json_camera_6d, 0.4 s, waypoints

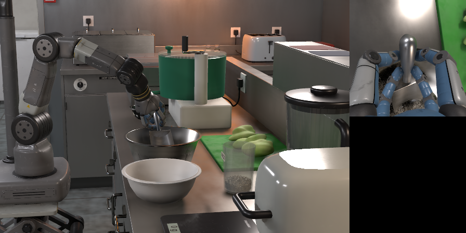R -58 19 1939, 35 68 64, 74 22 -63, 23, tips 0 -21 122, 21 0 122, 0 15 122, -18 0 122. Camera 1456, 0 -97 -23
{"arm": {"position": [-0.058, 0.019, 1.939], "rotation": [0.575, -0.696, 0.429, 0.741, 0.221, -0.634], "gripper": 0.023, "thumb": [0.000, -0.021, 0.122], "index": [0.021, 0.000, 0.122], "middle": [0.000, 0.015, 0.122], "ring": [-0.018, 0.000, 0.122]}}

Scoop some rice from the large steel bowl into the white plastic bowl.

{"arm": {"position": [-0.054, 0.035, 1.919], "rotation": [0.559, -0.626, 0.544, 0.742, 0.083, -0.666], "gripper": 0.008, "thumb": [-0.001, -0.006, 0.114], "index": [0.004, 0.001, 0.114], "middle": [-0.004, -0.004, 0.111], "ring": [0.002, 0.001, 0.112]}}
